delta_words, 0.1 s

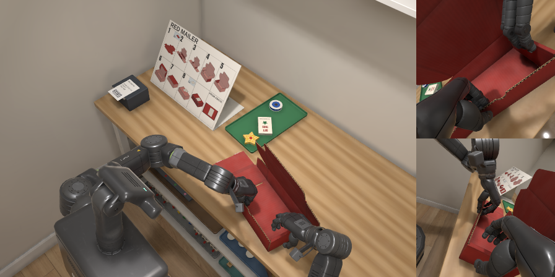R 220 1147 526, -24 97 8, -42 -17 89, 44, tips 15 18 124, 21 76 125, 4 76 125, -13 77 121, -28 79 109. L 112 1190 662, -6 100 -4, -89 -7 -45, 0, tips 14 -38 124, 20 -51 126, 3 -50 125, -13 -50 122, -29 -49 109. Base. Camera 2045, -1 78 63, 100 1 0

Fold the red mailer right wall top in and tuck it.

R left 4 down 37 away 5 tipnear 5 ccw 2 tipleft 4 close 1t500501500i500499500r500501500l500500500 L down 2 tipaway 0 open 1t503476490i499510497m501507496r501503498l499500501 B500500500
